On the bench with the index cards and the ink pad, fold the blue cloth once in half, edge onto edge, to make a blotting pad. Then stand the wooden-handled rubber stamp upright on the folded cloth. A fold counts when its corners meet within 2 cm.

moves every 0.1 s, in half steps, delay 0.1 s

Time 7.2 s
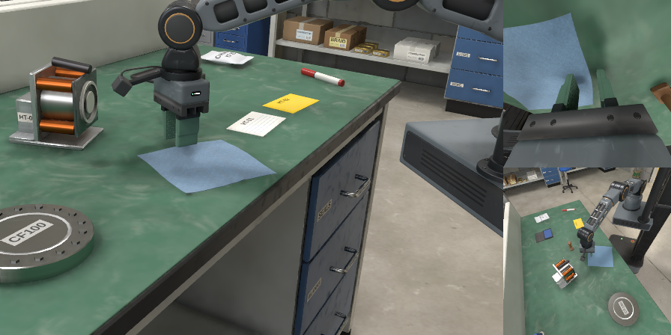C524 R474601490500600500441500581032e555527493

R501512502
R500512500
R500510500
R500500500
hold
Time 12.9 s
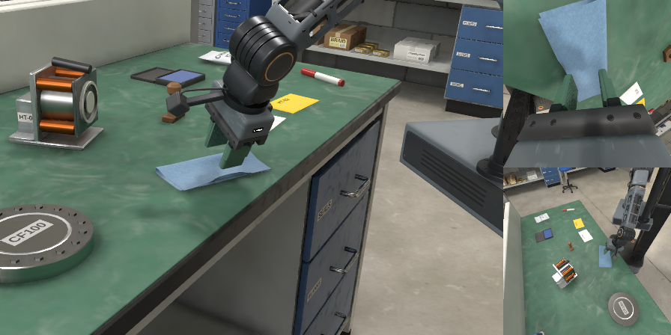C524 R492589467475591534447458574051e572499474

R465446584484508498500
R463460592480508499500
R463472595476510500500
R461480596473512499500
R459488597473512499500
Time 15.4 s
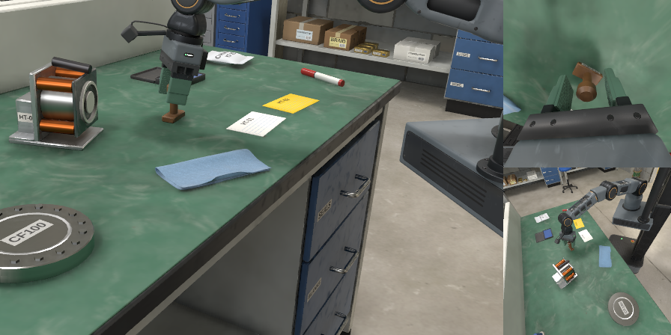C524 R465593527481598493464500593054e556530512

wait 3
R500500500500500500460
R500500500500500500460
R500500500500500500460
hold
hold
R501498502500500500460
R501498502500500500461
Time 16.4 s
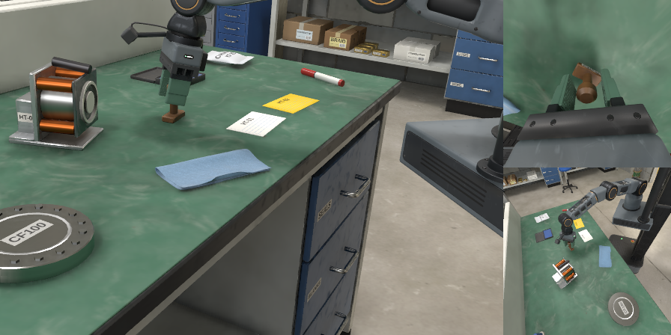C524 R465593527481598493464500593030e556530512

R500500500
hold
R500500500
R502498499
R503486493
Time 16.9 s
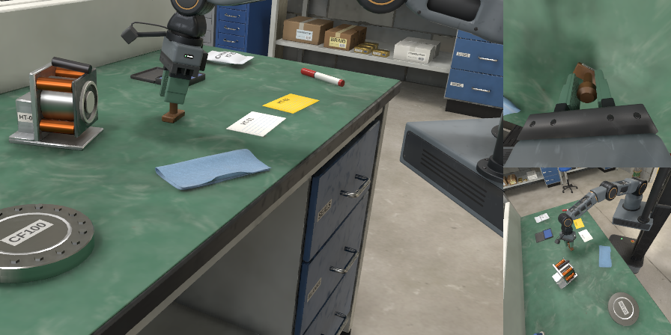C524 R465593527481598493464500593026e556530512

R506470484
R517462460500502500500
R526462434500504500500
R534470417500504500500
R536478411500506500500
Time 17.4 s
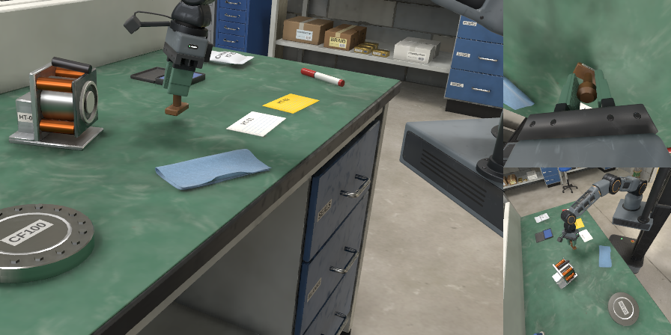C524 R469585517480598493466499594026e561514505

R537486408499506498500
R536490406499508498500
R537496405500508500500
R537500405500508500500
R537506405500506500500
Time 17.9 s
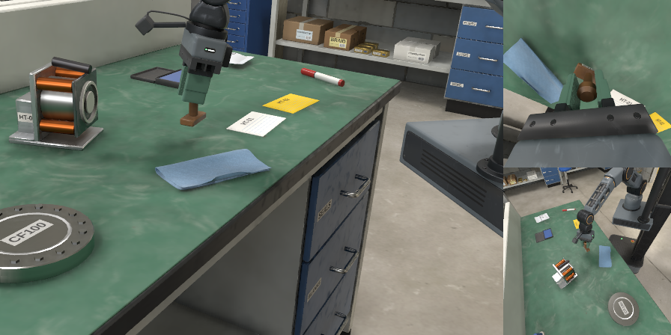C524 R479583492480598495473499596025e568501493

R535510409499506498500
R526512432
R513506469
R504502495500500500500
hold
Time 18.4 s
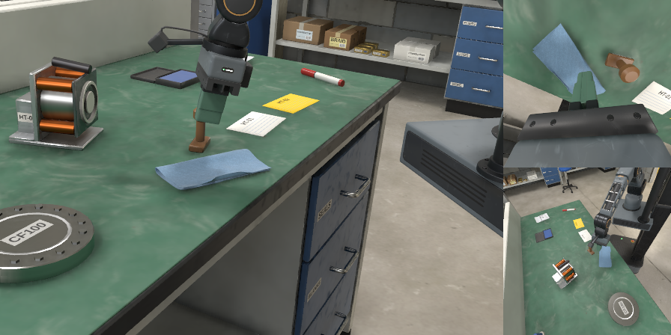C524 R485585475480598495476500597000e571498487

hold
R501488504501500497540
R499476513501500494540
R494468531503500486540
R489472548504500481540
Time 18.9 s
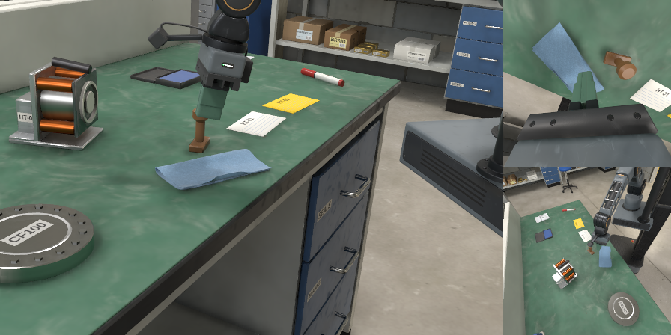C524 R485580478485599497476500597010e570498488

R486486562504500478540
R488502561505500479535
R491512547503500486500
R495514528502500492500
R498508511
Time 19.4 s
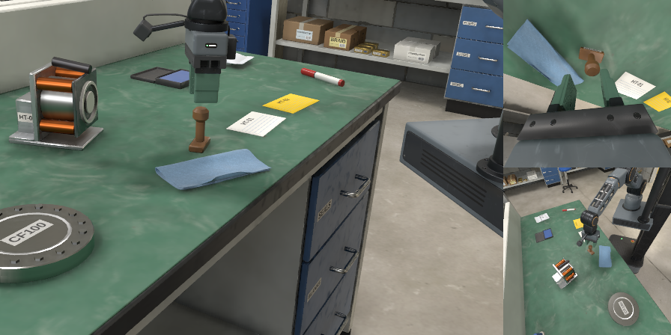C524 R482580491500600499476501597050e564507493

hold
hold
hold
R500512500
R498526501
R498542501
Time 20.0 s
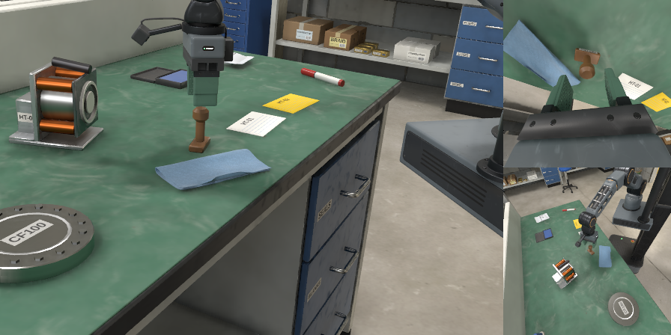C524 R482583492500600500476500597054e563509493

R500548500
R502544499
R500530500
R500516500
hold
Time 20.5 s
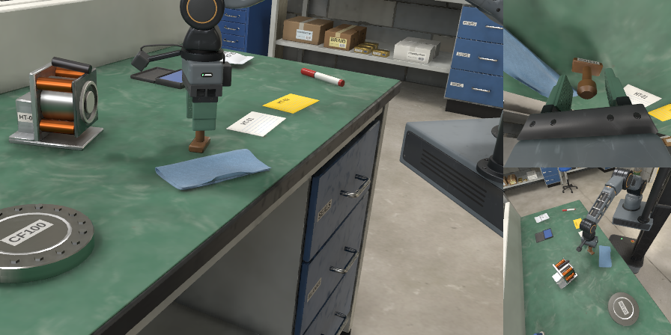C524 R482593492500600500476500597054e561512493

hold
R501500502500500500460
R501500502500500500460
R500498500500500500460
hold
R500500500500500500460
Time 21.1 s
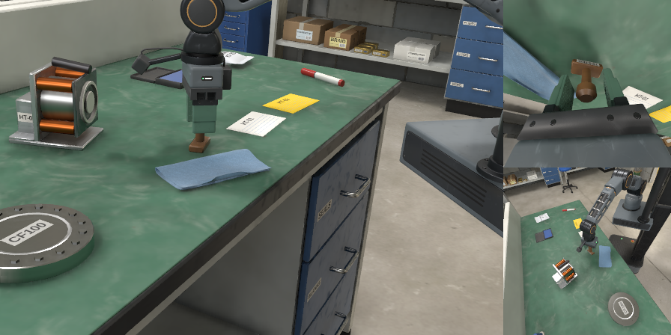C524 R482593492500600500476500597041e561512493

R500500500500500500464
hold
hold
R502498499
R501486497
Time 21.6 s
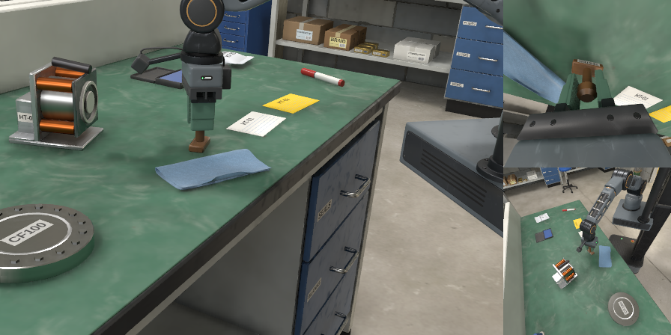C524 R482593492500600500476500597027e561512493

R503470491500502500500
R508456473500510500500
R515454451500518500500
R523466429500524500500
R527486419500526500500
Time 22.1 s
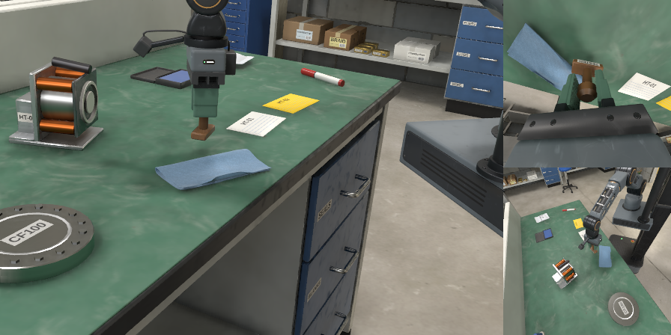C524 R486583480500600500490500600027e565506489

R526508420500524500500
R522524432500520500500
R514530457500512500500
R507526478
R503516493
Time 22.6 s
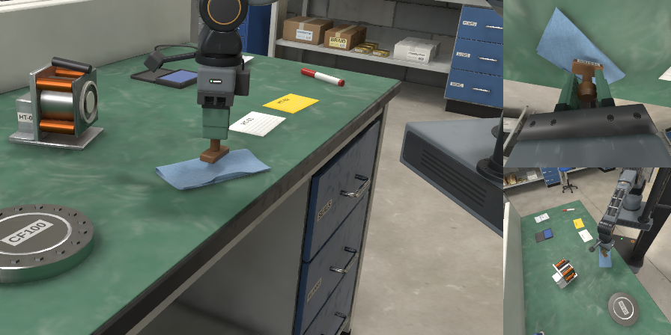C524 R490588467500600500502500600027e566505482

hold
hold
hold
R501502502
R501506502
R500510500
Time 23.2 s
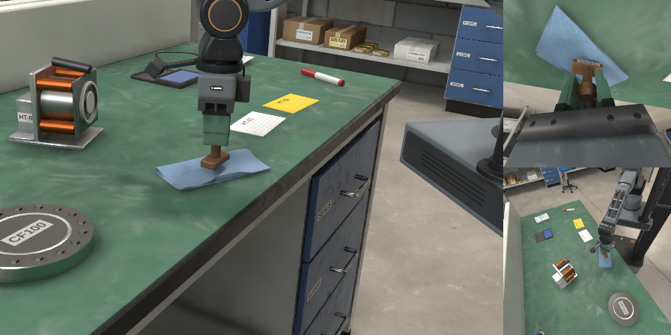C524 R490590467500600500502500600027e566505482

R500512500
R500510500
R500508500
R500508500
R500510500
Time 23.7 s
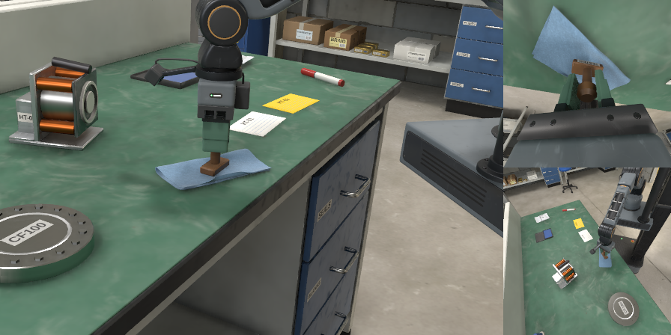C524 R490593467500600500502500600027e565507482

R500500500
hold
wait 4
R501500502500500500527
hold
hold
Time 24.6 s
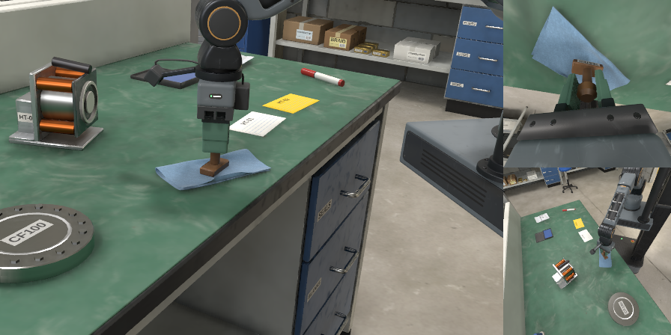C524 R490593467500600500502500600032e565506482

hold
hold
hold
R502498499
R502486499
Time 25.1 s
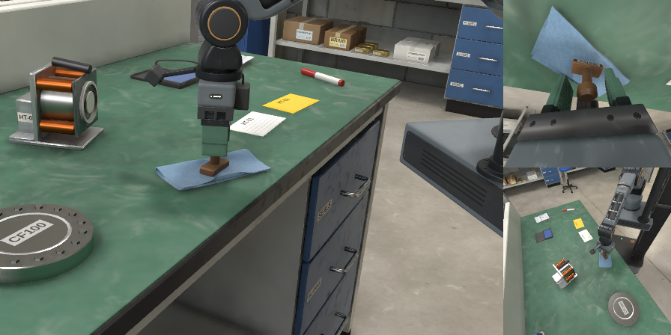C524 R490593467500600500502500600054e565506482

R502466499
R508440502
R519418504
R536412507
R553422510
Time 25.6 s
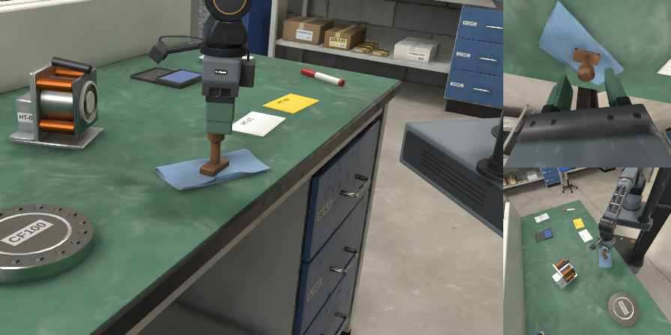C524 R493578468500600500502500600054e572497483

R553444510
R544464509
R527484504
R511494502
hold
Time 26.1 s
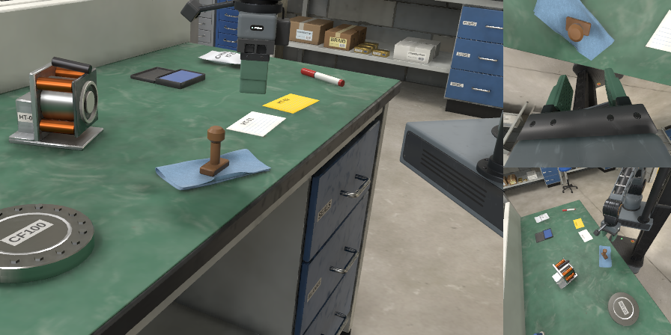C524 R503568470500600500502500600054e581488485

hold
hold
hold
hold
hold
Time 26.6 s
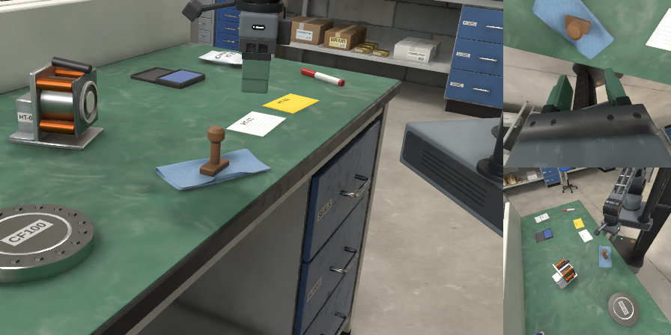C524 R503568470500600500502500600054e581488485

hold
hold
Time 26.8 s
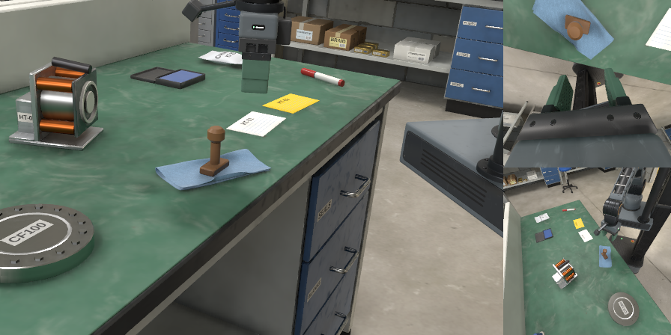C524 R503568470500600500502500600054e581488485

hold
hold
hold
R500500500
done
